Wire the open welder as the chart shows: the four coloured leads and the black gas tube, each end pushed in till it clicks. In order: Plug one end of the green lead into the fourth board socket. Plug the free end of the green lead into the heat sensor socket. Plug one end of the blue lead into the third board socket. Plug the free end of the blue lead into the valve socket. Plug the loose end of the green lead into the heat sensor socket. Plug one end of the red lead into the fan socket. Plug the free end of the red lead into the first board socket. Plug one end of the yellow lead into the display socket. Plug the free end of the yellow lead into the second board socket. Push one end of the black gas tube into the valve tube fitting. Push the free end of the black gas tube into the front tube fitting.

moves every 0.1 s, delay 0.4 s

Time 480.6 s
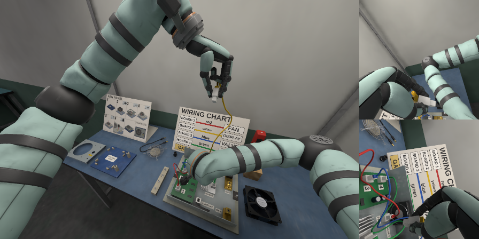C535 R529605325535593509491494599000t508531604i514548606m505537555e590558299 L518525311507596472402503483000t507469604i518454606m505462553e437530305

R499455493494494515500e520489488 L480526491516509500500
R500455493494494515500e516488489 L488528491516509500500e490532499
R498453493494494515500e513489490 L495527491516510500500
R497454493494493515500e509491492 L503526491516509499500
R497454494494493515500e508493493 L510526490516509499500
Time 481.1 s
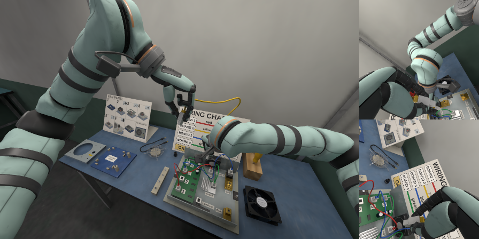C535 R527582322507600500480501598000t507531604i515547605m505538553e603550293 L501539307508600501400508499000t507469604i518454606m505462553e420545304

R497456493493494515500e506495495 L517527489516509499500
R498457493493494515500e504495496 L525526489515509499500
R498458493494493515500e503496497 L532527490515508499500
R499457494494493515500e501497499 L537527492514508499500
R499457494494494515500e498496501 L538528494513507499500
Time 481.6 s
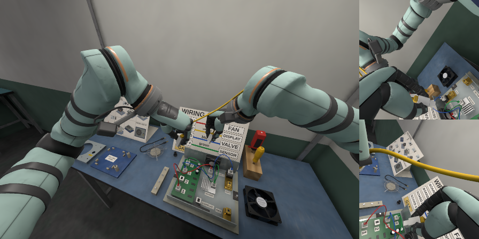C535 R525557318480597488467505594000t506531604i515547605m505538553e608545288 L504555304512594530402507519000t506469604i518454606m505462553e423562305

R497456494494494515500e495494503 L534532499511505499500
R495456493494493514500e493495505 L526536505507504499500
R493456493494493514500 L516540513504502499500t508492498i497509496m500501502
R493459493494494514500 L510541519t507499500i496501499m500500505
R495466495495495512500 L507536518t508508501i496491500m500502507
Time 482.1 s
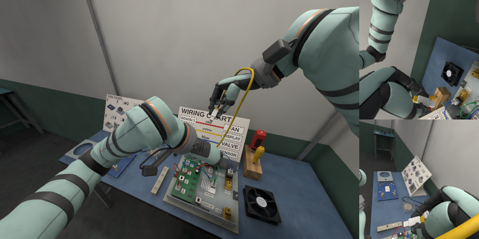C535 R523533314456585473454504588000t505531603i515546605m505538553e608541288 L523571302519584551406501533000t506468603i518455605m505462553e440580303

R496475497497496509500 L505527513t503506501i498491501m500500505
R498488498 L503513506t501509501i498489501m500500505e497506496
R499496498 Lt500511500i499488500m500500502
L499499499t500516500i499484500
R498499498500500500500 Lt501516500i500485500m500500501
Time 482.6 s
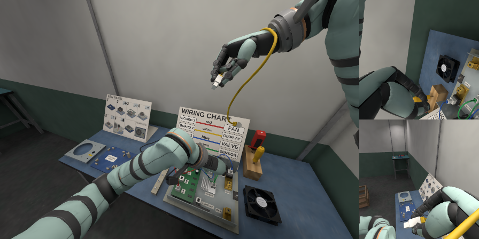C535 R520513312441570459443500582000t503531603i515545605m505538553e604538290 L530591310520582553406501535003t512473604i514450605m505464560e443597293

Lt500511500i500490500
hold
Lt500502500
hold
hold
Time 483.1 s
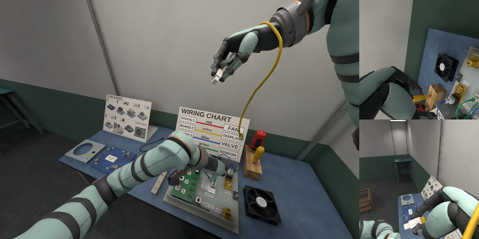C535 R520512311441569459443500582000t502531603i515544604m505538553e604538290 L530592311520582553406501535031t513491605i513431605m505463562e442597293

hold
hold
hold
hold
hold
